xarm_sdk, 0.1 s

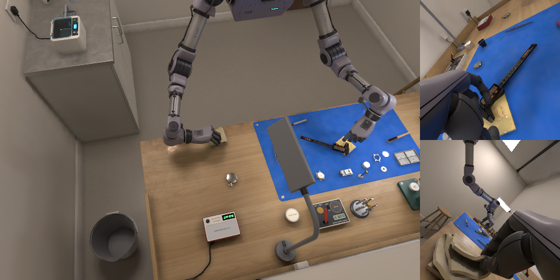R 491 -289 46, 16 66 -73, -1 74 67, 0, tips 15 37 125, 21 50 125, 5 49 126, -11 47 122, -28 48 109. L 616 331 40, 1 -2 -100, -58 82 -2, 23, tips 15 -20 108, 23 -72 109, 5 -44 74, -11 -40 66, -27 -38 59. Base. Camera 1087 -490 1178, -46 13 -88, 23 97 2
right.set_servo_cartesian([490.9, -288.9, 46.2, 137.7, 7.5, 174.2])
right.set_gripper_position(0)
right.move_thumb(14.7, 36.9, 125.3)
right.move_index(20.6, 49.9, 125.3)
right.move_middle(5.0, 49.5, 126.3)
right.move_ring(-10.7, 46.9, 121.8)
right.move_little(-28.3, 48.1, 109.4)
left.set_servo_cartesian([615.6, 330.7, 40.2, -178.9, 0.0, -144.9])
left.set_gripper_position(201)
left.move_thumb(15.3, -20.1, 108.4)
left.move_index(23.2, -72.1, 109.4)
left.move_middle(5.0, -43.6, 73.8)
left.move_ring(-11.3, -39.9, 66.1)
left.move_little(-27.1, -37.9, 58.9)
base.move(0.0, 0.0, 0.0)

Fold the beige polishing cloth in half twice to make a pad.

right.set_servo_cartesian([488.1, -291.2, 54.2, 137.7, 7.5, 171.2])
right.move_thumb(18.0, 63.6, 114.6)
right.move_index(19.7, 36.2, 119.5)
right.move_middle(5.0, 41.3, 121.8)
right.move_ring(-11.2, 47.5, 121.8)
right.move_little(-28.2, 48.6, 109.3)
left.set_servo_cartesian([615.4, 330.5, 40.0, -178.9, 0.0, -144.9])
left.set_gripper_position(199)
left.move_thumb(15.3, -19.9, 108.4)
left.move_index(23.4, -72.1, 109.3)
left.move_middle(5.0, -43.1, 73.4)
left.move_ring(-11.5, -40.2, 65.6)
left.move_little(-27.5, -38.0, 58.4)
